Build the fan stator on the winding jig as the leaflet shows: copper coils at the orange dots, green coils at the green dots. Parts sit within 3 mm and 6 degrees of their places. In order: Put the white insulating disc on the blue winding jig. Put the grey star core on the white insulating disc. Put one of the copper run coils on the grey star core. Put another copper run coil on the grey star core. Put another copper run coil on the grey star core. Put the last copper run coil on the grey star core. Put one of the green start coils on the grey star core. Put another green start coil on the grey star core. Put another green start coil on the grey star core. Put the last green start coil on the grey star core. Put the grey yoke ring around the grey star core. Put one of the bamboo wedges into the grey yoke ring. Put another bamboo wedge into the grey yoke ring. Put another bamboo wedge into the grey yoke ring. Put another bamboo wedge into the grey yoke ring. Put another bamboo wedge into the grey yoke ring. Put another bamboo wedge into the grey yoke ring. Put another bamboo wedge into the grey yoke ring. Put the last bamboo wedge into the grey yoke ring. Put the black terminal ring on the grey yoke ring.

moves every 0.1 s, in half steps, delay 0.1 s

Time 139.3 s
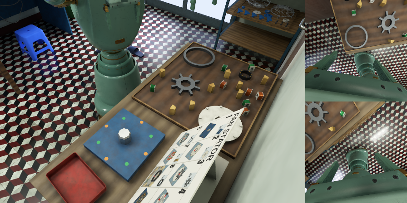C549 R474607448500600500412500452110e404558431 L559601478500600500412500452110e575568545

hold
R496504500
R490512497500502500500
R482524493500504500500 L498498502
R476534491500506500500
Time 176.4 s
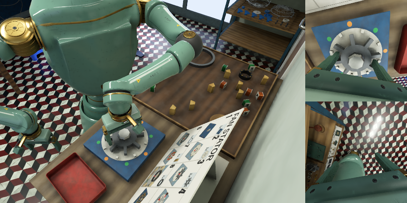C549 R385709361500600500400500502110e330607359 L479655346500600500413500451098e532594395

L500464500
L500464500
L498470502
L500476500
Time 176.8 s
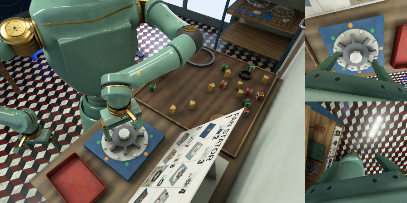C549 R385709361500600500400500502110e330607359 L479649346500600500413500451098e532591395

L500484500
hold
L500498502
L500498502
hold
L504498504
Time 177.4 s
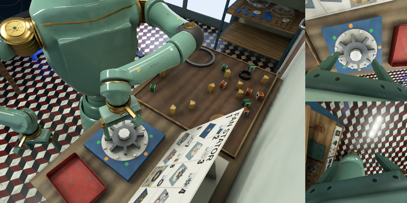C549 R385709361500600500400500502110e330607359 L479646346500600500413500451098e532588395

L510498509500498500500
L519498517500494500500
L532498528500492500500
L546498537500490500500
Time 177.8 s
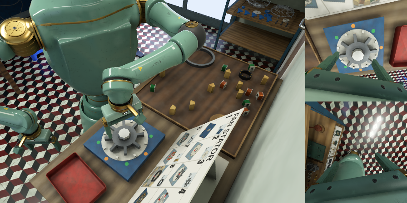C549 R385709361500600500400500502110e330607359 L482646348500600500414500449098e537587398

L559500547500488500500
L571502554500486500500
L581500559500484500500e573500562
L585498559502482500503e572500570
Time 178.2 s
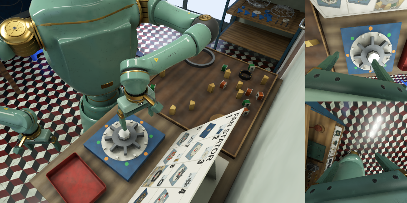C549 R385709361500600500400500502110e330607359 L492646357500600499418499442098e547586405

L587498559502482500500e566500576
L587500559502482500495e562500580
L587500557500482498500e555500583
L591502553502480498497e549504585
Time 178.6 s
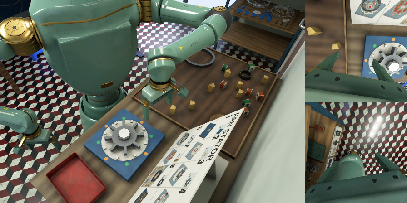C549 R385710361500600500400500502110e330607359 L513646371499600499428499431095e564587426

L593502551502480500500
L597506552502482500495
L600502544500482500500
L602498534500482498494
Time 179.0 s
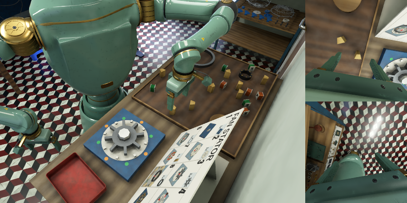C549 R385709361500600500400500502110e330607359 L530647380499600499437499423087e571588440

L602496530502482498500
L603498528502482500493
L603498528500482500500
L605500526500482498493
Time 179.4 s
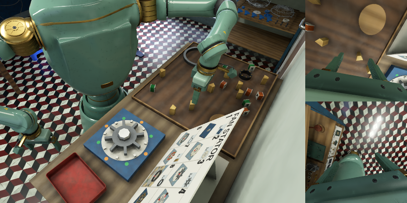C549 R385709361500600500400500502110e330607359 L554647388499600499449499414074e575590459

L605500522500482498500
L605498520500482498493
L601496520500482498500
L599498522500482498493
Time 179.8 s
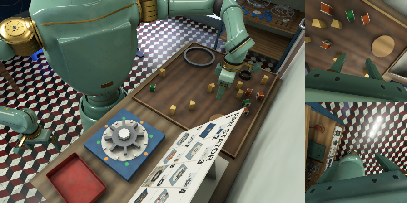C549 R385709361500600500400500502110e330607359 L574647392499600499459499409060e575592465

L601500520500482500500
L603500520500482500493
L599498518500482498500
L591496515500484498495
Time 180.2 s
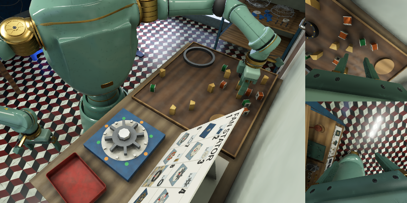C549 R385709361500600500400500502110e330607359 L595647396499600499472499404046e575593466

L583498515500486498500
L571504514500488498497
L557512511500490496500
L542518506500492496500
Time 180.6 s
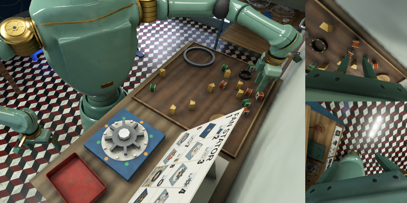C549 R385709361500600500400500502110e330607359 L613647400499600499482499402038e575593461

L522526499
L508528494
L500524498
L498516500
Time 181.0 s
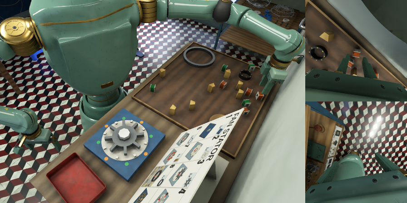C549 R385709361500600500400500502110e330607359 L619653400500600500486500401038e575596458

hold
hold
L500500500
hold
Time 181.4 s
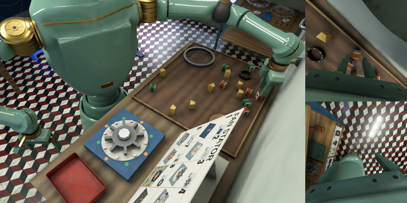C549 R385709361500600500400500502110e330607359 L619654400500600499486500401038e575596458

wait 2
L500506502
L500514500
L500518500
L498520498
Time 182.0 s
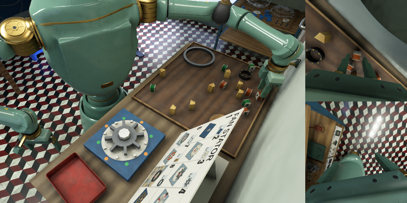C549 R385709361500600500400500502110e330607359 L619656400500600500485500401038e575597458

L498520498
L500518500
L500514500
L500512502
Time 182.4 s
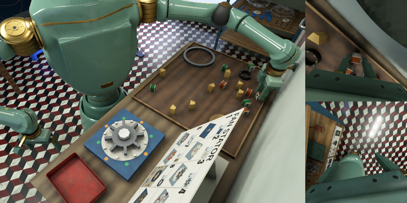C549 R385709361500600500400500502110e330607359 L619661400500600500486500401038e575599457

hold
L498502502
hold
L500500500500500500493
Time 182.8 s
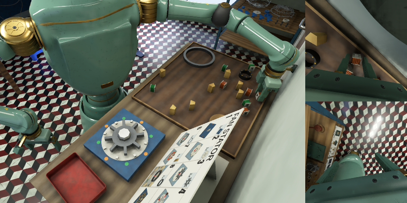C549 R385709361500600500400500502110e330607359 L618662400500600500485500401038e575599458

hold
hold
L498498502
L498498502500500500491
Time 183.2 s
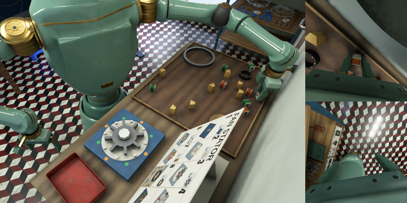C549 R385709361500600500400500502110e330607359 L618662400500600500485500401031e575599458

hold
hold
L500498500
L500498500498500500490
L500498500498500500490
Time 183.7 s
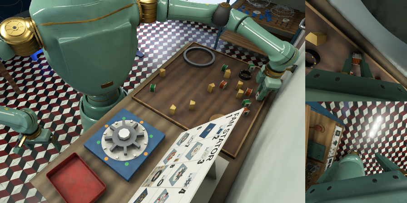C549 R385709361500600500400500502110e330607359 L618662400500600500485500401023e575599458

L500498502500500500490
hold
hold
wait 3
L500488500
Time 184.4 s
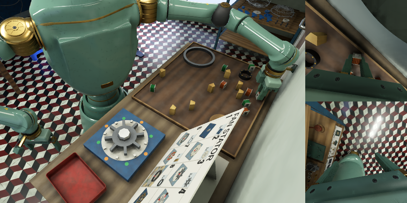C549 R385709361500600500400500502110e330607359 L619662400500600499485499401023e575599458

L500476500
L500462500
L500450502
L488440501500502500500
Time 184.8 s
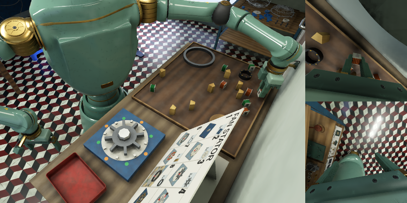C549 R385709361500600500400500502110e330607359 L619655400500600499485499401023e575597458

L468438496500504500500e501470518
L436458490502506500500
L409480483502508502500
L397498482500510502500
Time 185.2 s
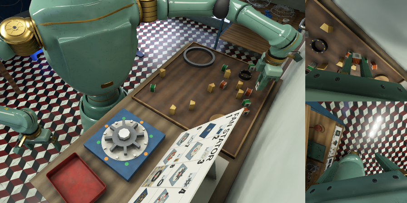C549 R385709361500600500400500502110e330607359 L609646399501600499482500402023e575593462

L395504482500510502500
L395506482500510502500
L395504478500512502500
L397500478500512502500
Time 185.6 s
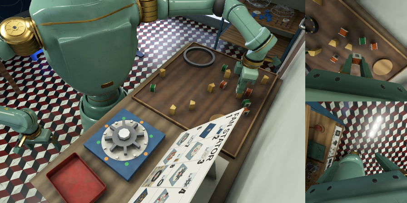C549 R385709361500600500400500502110e330607359 L588647394501600499475499403023e575593466

L395496476500510502500
L395496478500510502500
L393498478502512502500
L389498478502512502500e496484456
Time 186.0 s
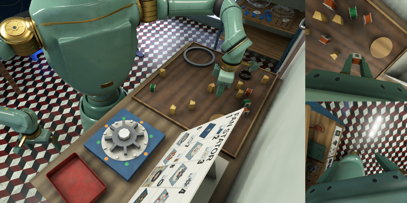C549 R385709361500600500400500502110e330607359 L563646389501600499466499406023e575591461

L389496476500510502500
L392496470500510502500
L396498462500512502500
L402502454500512500500
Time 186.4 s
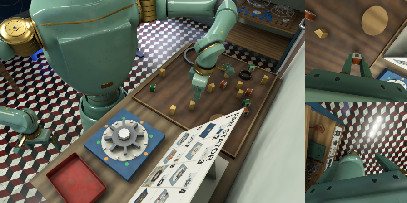C549 R385709361500600500400500502110e330607359 L543646383500600500460500408023e574588452

L407502449500512500500
L409502441498510502500
L413502435498510502500
L420500429498512502500
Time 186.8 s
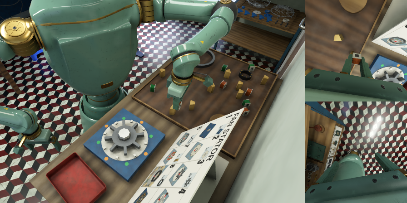C549 R385709361500600500400500502110e330607359 L522646370500600500452500412023e565586428

L424498424498512500500
L433498416498510500500
L439500410498510500500
L445500415498510502500
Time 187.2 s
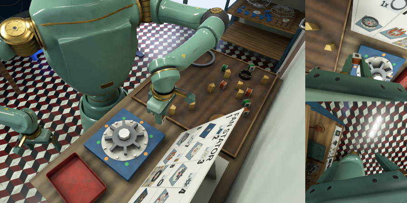C549 R385709361500600500400500502110e330607359 L509646355500600500446500416023e556585414

L446500421498510502500
L454498431498508500500
L459502442498508500500
L470514456
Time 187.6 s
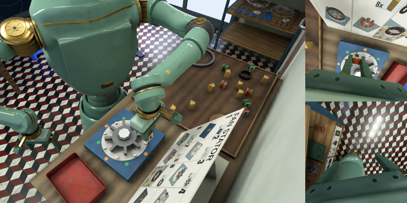C549 R385709361500600500400500502110e330607359 L498646339500600500440500420023e541587400

L480526471498504500500
L493530486
L498530496
L502524500
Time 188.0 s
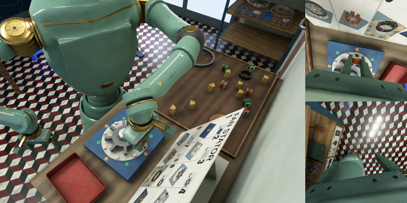C549 R385709361500600500400500502110e330607359 L495653334500600500438500421023e533592395

L500516502
hold
hold
hold
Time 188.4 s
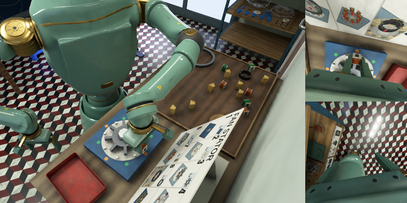C549 R385709361500600500400500502110e330607359 L495655334500600499438500421023e533594395

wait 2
L500502500
L500504500
L500506502
L498506502498500500500
L500506502
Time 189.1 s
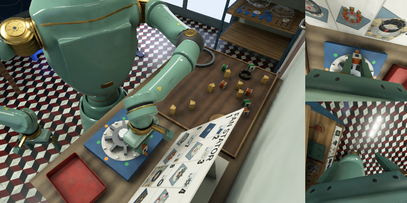C549 R385709361500600500400500502110e330607359 L495656334500600499438499421023e533594395

L500506502
hold
L500500500
L500500500
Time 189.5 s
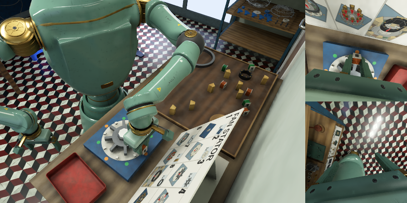C549 R385709361500600500400500502110e330607359 L495657334500600499438499421023e534595395

hold
L500502502
L502502500
L502502500
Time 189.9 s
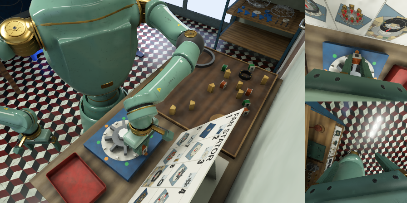C549 R385709361500600500400500502110e330607359 L495657334500600499438499421023e534595395

L500498502
hold
hold
hold
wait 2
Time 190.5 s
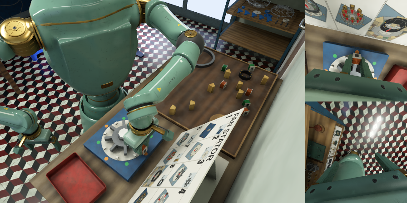C549 R385709361500600500400500502110e330607359 L495657334500600499438499421023e534595395

L500500500
L498500500
hold
L496498500
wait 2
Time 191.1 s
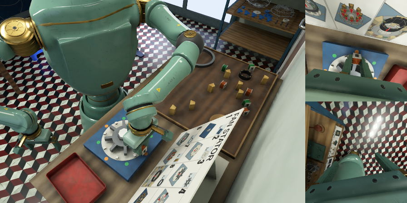C549 R385709361500600500400500502110e330607359 L494657334500600499438499421023e533595395

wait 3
L500500500502500500500
L500500502
hold
hold
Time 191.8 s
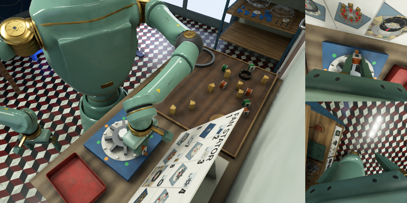C549 R385709361500600500400500502110e330607359 L494657334500600500438500421023e533595395

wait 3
L498500502
hold
hold
L500500502
L498500504
hold
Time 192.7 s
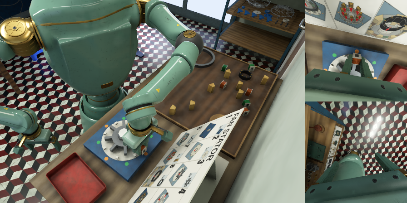C549 R385709361500600500400500502110e330607359 L494657334500600500438500421023e533595395

L498500504
L498500502
L496500504
L494500504
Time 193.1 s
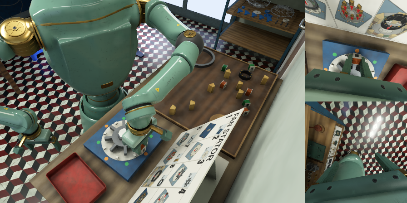C549 R385709361500600500400500502110e330607359 L493657335500600500438500421023e533595395

L492500506
L490500507
L489500509
L489500509
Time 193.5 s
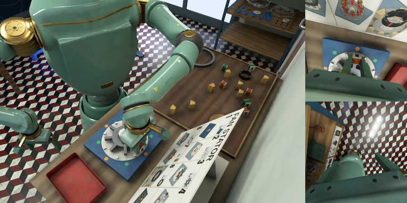C549 R385709361500600500400500502110e330607359 L492657336500600500438500421023e533595395

L492500508
L492500506
L494500506
L494500506
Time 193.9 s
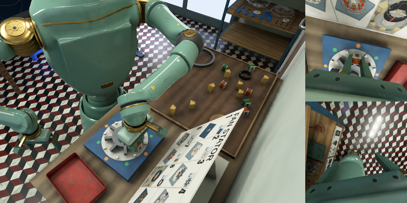C549 R385709361500600500400500502110e330607359 L490657337500600500439500421023e533594395

L496500506
L496500504
hold
L498500502
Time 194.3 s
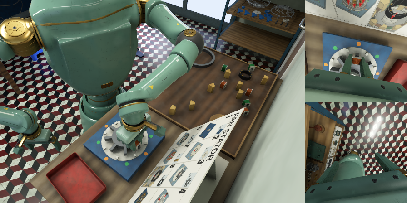C549 R385709361500600500400500502110e330607359 L489657338500600500438500421023e533594395

hold
hold
hold
L500500502500500502515
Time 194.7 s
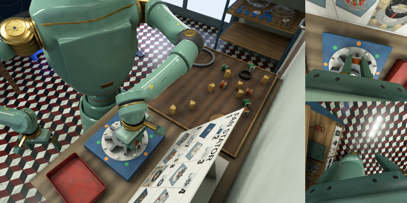C549 R385709361500600500400500502110e330607359 L489657338500600500438500421023e533594395

L500500502500500502509
L500500500
hold
hold
hold
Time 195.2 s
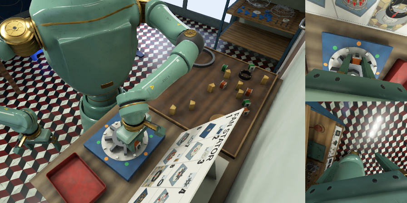C549 R385709361500600500400500502110e330607359 L489658338499600500438499421032e533594395

L500496502
L500494502
L500490502
L500486502
L500480500
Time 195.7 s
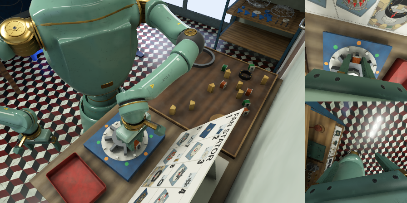C549 R385709361500600500400500502110e330607359 L489656338499600500438499421032e534593395

L500474500
L500472502
L500472502
L500472502
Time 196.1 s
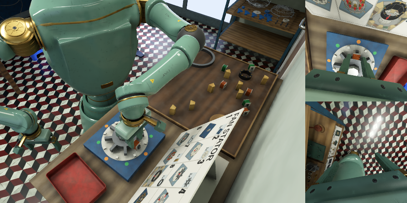C549 R385709361500600500400500502110e330607359 L489650338499600499438499421032e534590396

L500476500
L500484500
hold
L500498500
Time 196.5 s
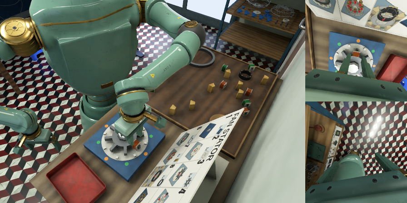C549 R385709361500600500400500502110e330607359 L489647338499600500438499421032e533588396

hold
hold
L508498508
L517498517500502500500
L528498530498506500500
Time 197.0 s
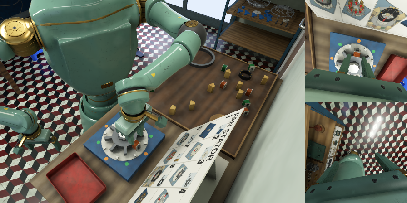C549 R385709361500600500400500502110e330607359 L490647339499600500438499421032e534588396

L536500542500510498500
L547498555500512498500
L558498565500512500500
L568498578500514500500
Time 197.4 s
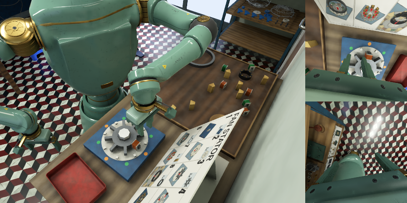C549 R385709361500600500400500502110e330607359 L500647350500600498432499427032e548587406

L573498584502518500500
L576498580502518500500
L580498575502518498500e563512584
L585500565502518498500
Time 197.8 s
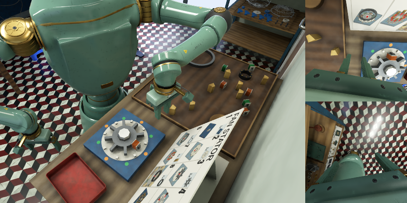C549 R385709361500600500400500502110e330607359 L516647367500600498423498436032e563588423

L589502555502520498504
L596500545502520500500
L600500538502518500500
L601498528502518498500
